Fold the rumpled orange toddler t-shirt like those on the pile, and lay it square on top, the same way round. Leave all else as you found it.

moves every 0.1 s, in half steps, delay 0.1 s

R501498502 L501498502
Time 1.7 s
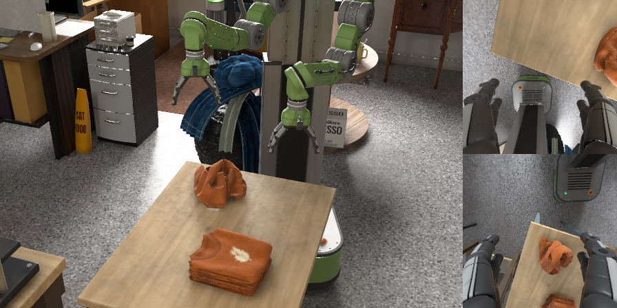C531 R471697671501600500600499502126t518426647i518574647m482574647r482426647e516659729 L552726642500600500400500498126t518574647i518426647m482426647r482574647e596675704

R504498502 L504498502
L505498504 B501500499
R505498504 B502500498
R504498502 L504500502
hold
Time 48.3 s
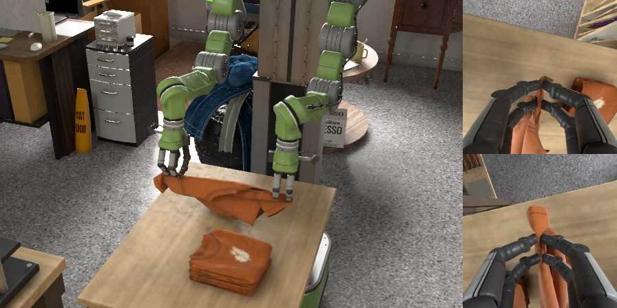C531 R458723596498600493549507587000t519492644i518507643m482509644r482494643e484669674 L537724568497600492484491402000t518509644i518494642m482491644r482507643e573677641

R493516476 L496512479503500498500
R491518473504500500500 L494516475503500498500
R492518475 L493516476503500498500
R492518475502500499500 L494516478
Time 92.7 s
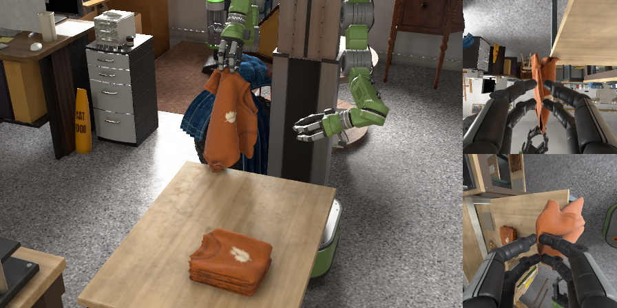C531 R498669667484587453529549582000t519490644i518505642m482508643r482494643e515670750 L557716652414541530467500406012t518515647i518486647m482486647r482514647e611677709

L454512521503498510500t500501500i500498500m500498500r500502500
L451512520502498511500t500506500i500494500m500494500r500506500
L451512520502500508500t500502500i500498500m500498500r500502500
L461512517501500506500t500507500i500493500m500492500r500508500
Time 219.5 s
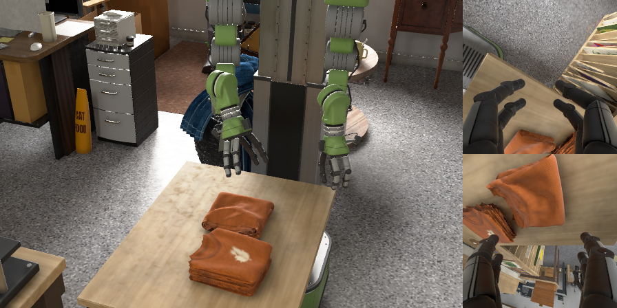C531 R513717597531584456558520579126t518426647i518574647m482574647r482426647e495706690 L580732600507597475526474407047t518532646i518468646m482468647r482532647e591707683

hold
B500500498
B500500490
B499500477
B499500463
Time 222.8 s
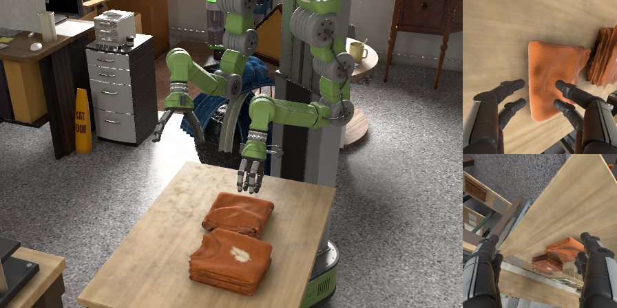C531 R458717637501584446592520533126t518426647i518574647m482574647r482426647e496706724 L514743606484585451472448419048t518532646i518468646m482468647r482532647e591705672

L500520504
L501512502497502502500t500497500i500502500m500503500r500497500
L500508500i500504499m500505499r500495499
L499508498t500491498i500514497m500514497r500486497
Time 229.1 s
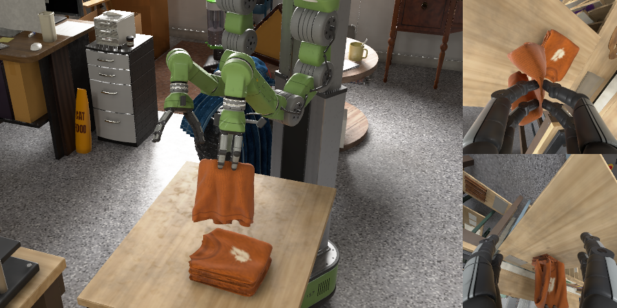C531 R458717637501584446592520533126t518426647i518574647m482574647r482426647e496706724 L497694561490594469509469405000t519508645i518492644m482492645r482509645e541683629

L485486472514464508500
L484490474511464507500
L484492474510464505500
L484494474510464505500
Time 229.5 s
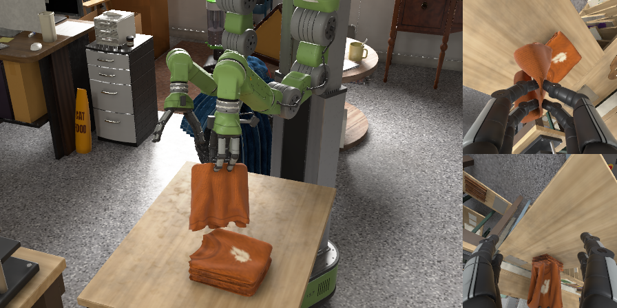C531 R458717637501584446592520533126t518426647i518574647m482574647r482426647e496706724 L494691555492597476535481408000t518508645i518492644m482492645r482509645e537673622

L484492474510464505500
L485494476510466505500
L485494476509466504500
L486494478509468504500
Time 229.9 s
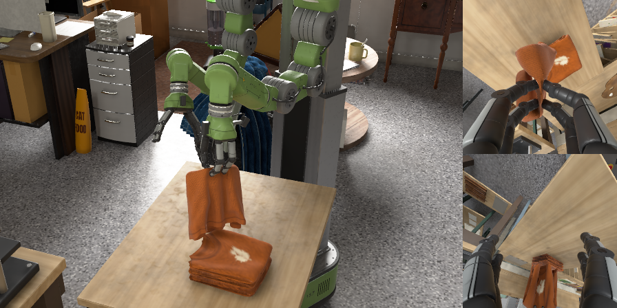C531 R458717637501584446592520533126t518426647i518574647m482574647r482426647e496706724 L491691549494598483558489419000t518508645i518492644m482492645r482509645e534666616

L486496478509470504500
L485498479509472504500
L485498479508472502500
L486500481508474502500
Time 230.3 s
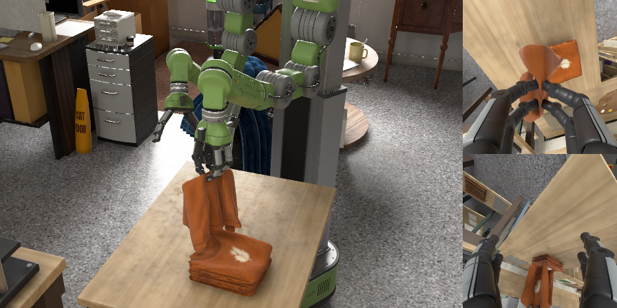C531 R458717637501584446592520533126t518426647i518574647m482574647r482426647e496706724 L488691544496599490574496433000t518508645i518492644m482492645r482509645e530659609

L487500482508476505500
L487500482508478505500
L488500484507480503500
L489502486508482502500
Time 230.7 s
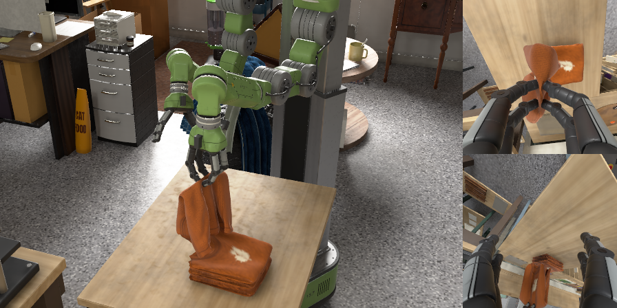C531 R458717637501584446592520533126t518426647i518574647m482574647r482426647e496706724 L484691540495600496585502448000t518508645i518492644m482492645r482509645e528654604

L488504488508482505500
Re499502498 L488504488508484505500e497464483
L490504492508488505500
L495500496503492505500
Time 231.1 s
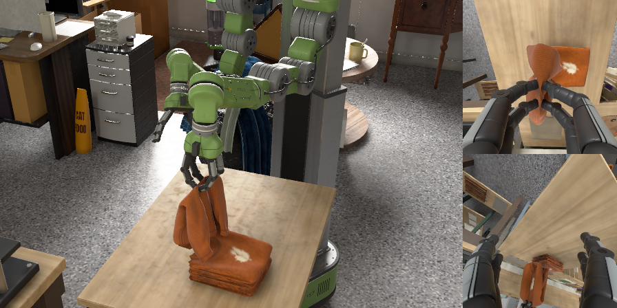C531 R458717637501584446592520533126t518426647i518574647m482574647r482426647e496706724 L482693537494600501591506459000t518508645i518492644m482492645r482508645e526648599

hold
hold
hold
hold
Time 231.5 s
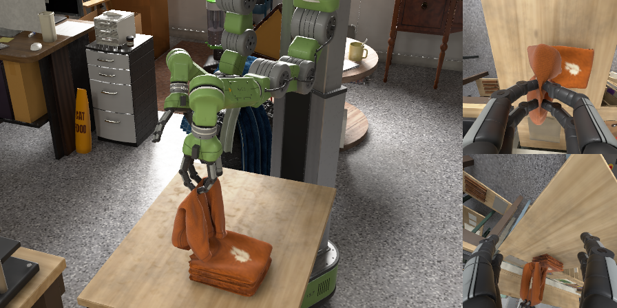C531 R458717637501584446592520533126t518426647i518574647m482574647r482426647e496706724 L481693536491600503592509463000t518508645i518492644m482492645r482508645e526646598

hold
L500498504
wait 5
L496496505501500502500
L491496508503500505500
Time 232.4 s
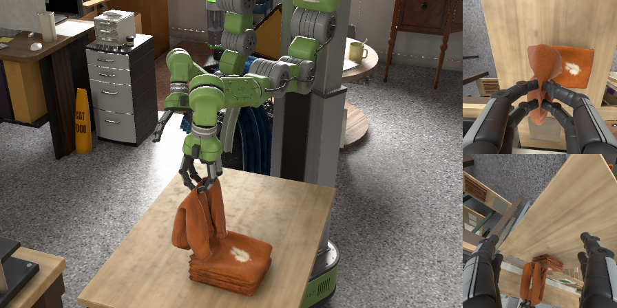C531 R458717637501584446592520533126t518426647i518574647m482574647r482426647e496706724 L481693536491600503592509463000t518508645i518492644m482492645r482508645e526646599

L487496510503500510500
L485498509504498514500
L480500510505498516500
L477504512505498516500
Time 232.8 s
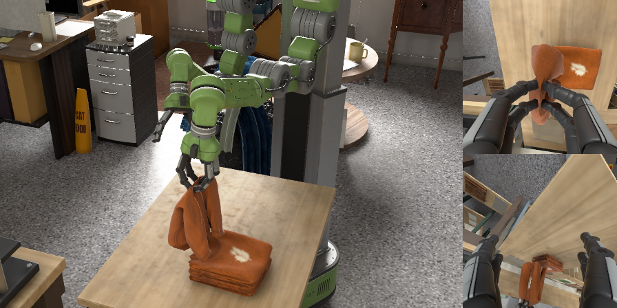C531 R458717637501584446592520533126t518426647i518574647m482574647r482426647e496706724 L478693537485599505592515463000t518508645i518492644m482492646r482508645e527647599

L474506511505500516500
L474510511508500516500
L476514510507498515500
L482516509504498514500
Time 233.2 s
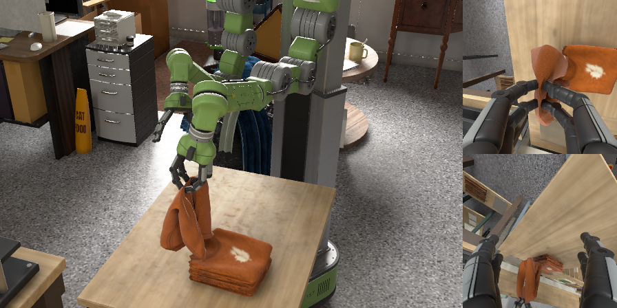C531 R458717637501584446592520533126t518426647i518574647m482574647r482426647e496706724 L472695539474596509589527465000t518508645i518492644m482492646r482508645e528649598

L486516508503500512500
L491514508503500510500
L494514506501500506500
L496512505500500504500
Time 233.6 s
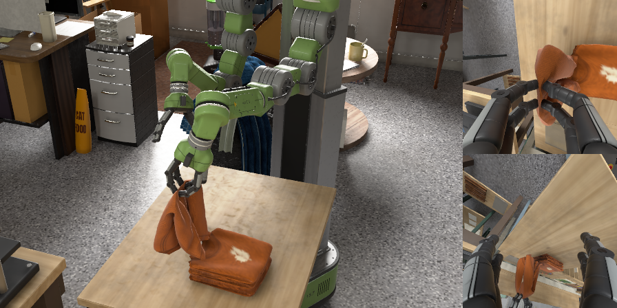C531 R458717637501584446592520533126t518426647i518574647m482574647r482426647e496706724 L469698540467594512587535466000t518508645i518492644m482492646r482508645e528652598

L498508504
hold
hold
hold
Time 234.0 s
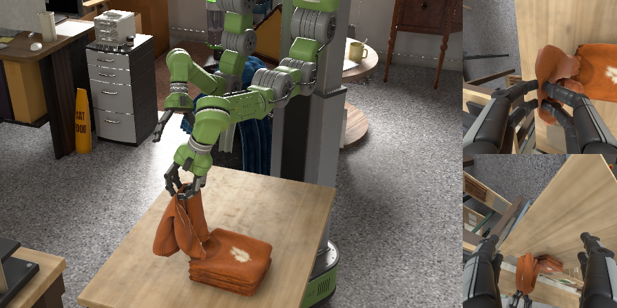C531 R458717637501584446592520533126t518426647i518574647m482574647r482426647e496706724 L468701540465593512586537466000t518508645i518492645m482492646r482508645e529654599

hold
hold
L502496503
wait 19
L494496506
L486496511
L476496515
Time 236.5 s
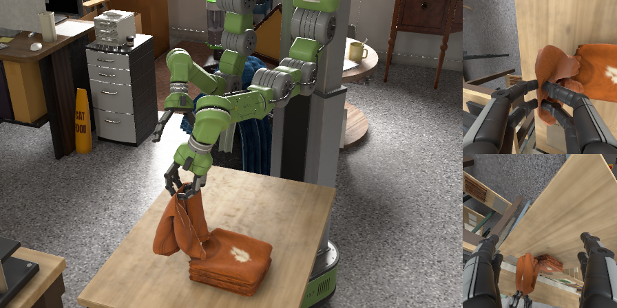C531 R458717637501584446592520533126t518426647i518574647m482574647r482426647e496706724 L468700540465593512586537466000t518508645i518492645m482492646r482508645e528653599

L469496514
L465496516
L465496516
L473494514
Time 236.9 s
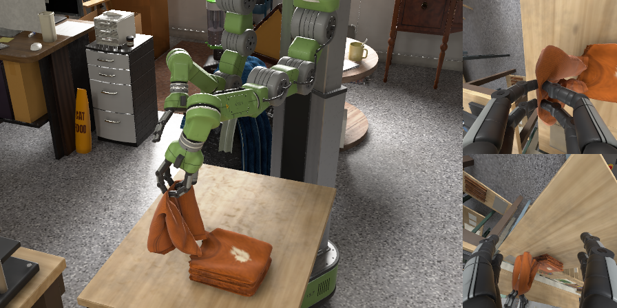C531 R458717637501584446592520533126t518426647i518574647m482574647r482426647e496706724 L461700542465593512586537466000t518508645i518492645m482492646r482508645e525652599

L483492510
L493494507
hold
hold
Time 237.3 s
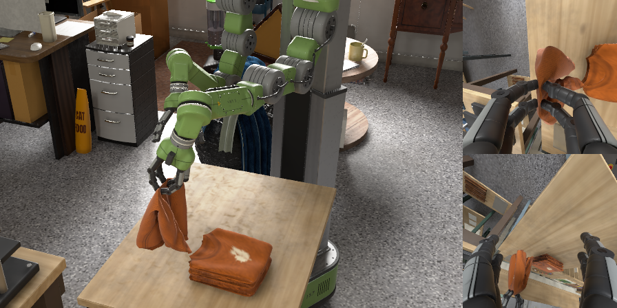C531 R458717637501584446592520533126t518426647i518574647m482574647r482426647e496706724 L457699544465593512586537466000t518508645i518492645m482492646r482508645e523651600

hold
hold
hold
hold
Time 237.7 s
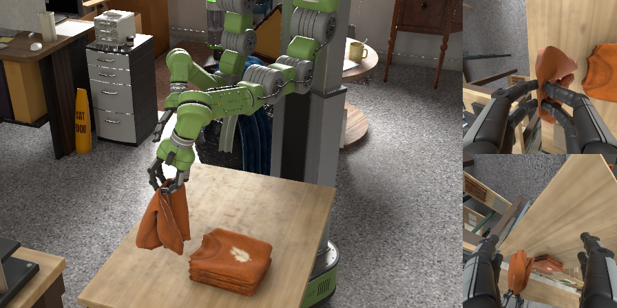C531 R458717637501584446592520533126t518426647i518574647m482574647r482426647e496706724 L457699544465593512586537466000t518508645i518492645m482492646r482508645e523651600

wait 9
Lm500536476
hold
hold
hold
hold
hold
hold
hold
hold
L509500499501500502500
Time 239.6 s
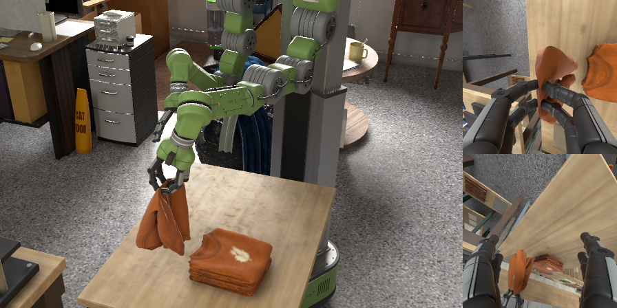C531 R458717637501584446592520533126t518426647i518574647m482574647r482426647e496706724 L457699544465593512586537466000t518508645i518492645m482492646r482508645e523651600

L518504496
L525506492501500502500
L529506490500500504500
L531510490
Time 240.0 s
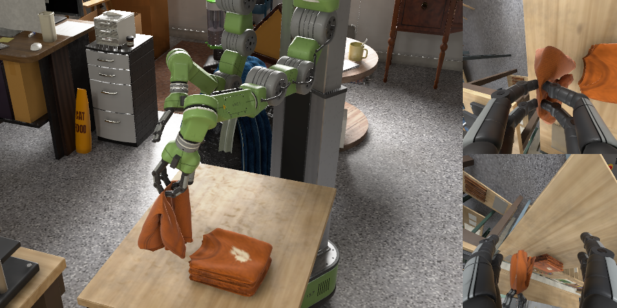C531 R458717637501584446592520533126t518426647i518574647m482574647r482426647e496706724 L461701542464592513586538466000t518508645i518492645m482492646r482508645e525652599

L534514494502500503500
L537514492
L539516490502500503500
L540520489500500504500
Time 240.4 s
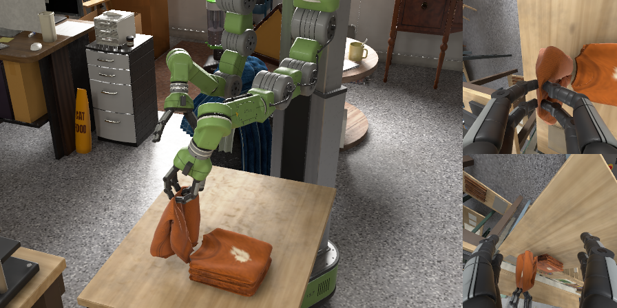C531 R458717637501584446592520533126t518426647i518574647m482574647r482426647e496706724 L468704540462591514585541467000t518508645i518492645m482492646r482508645e529655599

L541524491500500504500
L542524488501500506500
L544526487503500505500
L545528489502500503500
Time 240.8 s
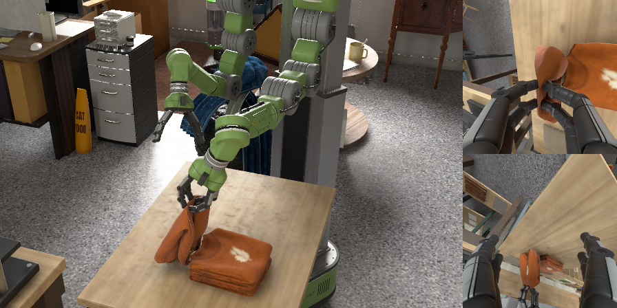C531 R458717637501584446592520533126t518426647i518574647m482574647r482426647e496706724 L476709537458590515583544467000t518508645i518492645m482492646r482508645e535659598

L543530490502500503500
L542526488501500506500
L541522487
L542524488500498504500
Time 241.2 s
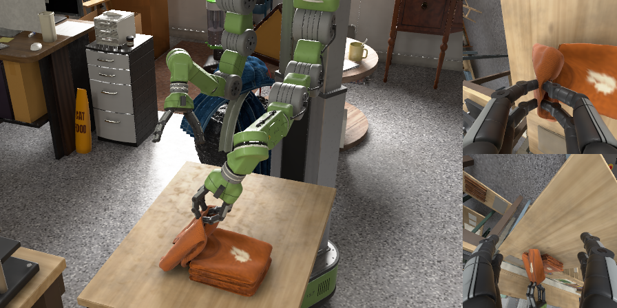C531 R458717637501584446592520533126t518426647i518574647m482574647r482426647e496706724 L485715534455588516582548468000t518507645i518492645m482492646r482508645e540663597

L540526489500498504500r500467479
L540528489500500504500
L536524490500500504500
L531522490502500503500
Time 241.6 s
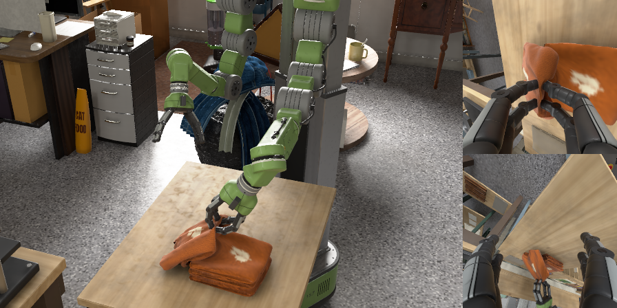C531 R458717637501584446592520533126t518426647i518574647m482574647r482426647e496706724 L493721531452586516580550468000t518507645i518492645m482491646r482507645e545666596

L530520491502500503500
L527518491500500504500
L526516493
L522514494499500503500
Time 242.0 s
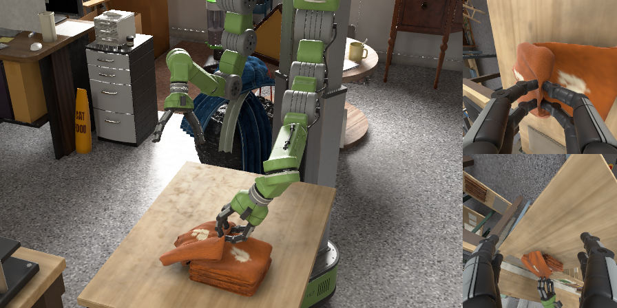C531 R458717637501584446592520533126t518426647i518574647m482574647r482426647e496706724 L499725529450585518579553469000t518507645i518492645m482491646r482507645e548667593

L517512494
L512508497
hold
hold
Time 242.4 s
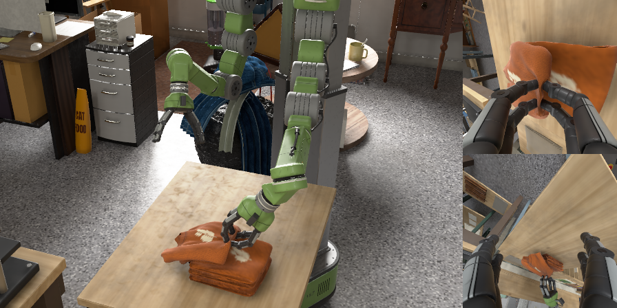C531 R458717637501584446592520533126t518426647i518574647m482574647r482426647e496706724 L502729527449584518578554469000t518507645i518492645m482491646r482507645e550667592

hold
L500496504501500502500
hold
hold
hold
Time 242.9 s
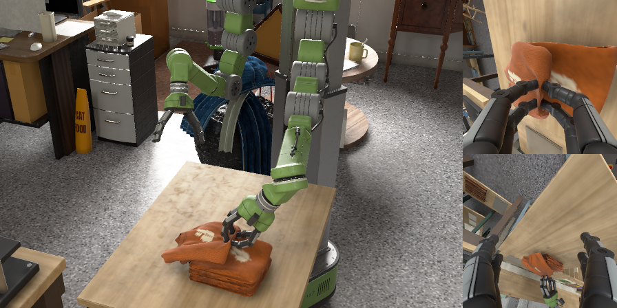C531 R458717637501584446592520533126t518426647i518574647m482574647r482426647e496706724 L502728528448584518578555469000t518507645i518492645m482491646r482507645e550667592

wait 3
L507504500e502508496
L513510499
Re501494502 L518514496501500502500e504508495
L522514494e511500487
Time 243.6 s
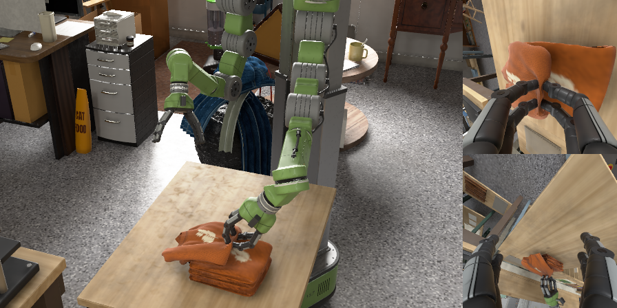C531 R458717637501584446592520533126t518426647i518574647m482574647r482426647e495707724 L503729527448584518578555469000t518507645i518492645m482491646r482507645e550669592

L525516494e512498488
L527518495e512500488
L528516492e513496487
L530516491
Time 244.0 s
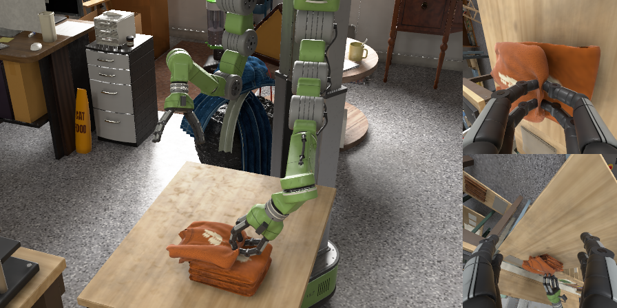C531 R459717637501584446592520533126t518426647i518574647m482574647r482426647e496706724 L508733526448583519577556469000t518507645i518492645m482491646r482507645e553669589

L530514491
L528510492
L529508494
L527506495
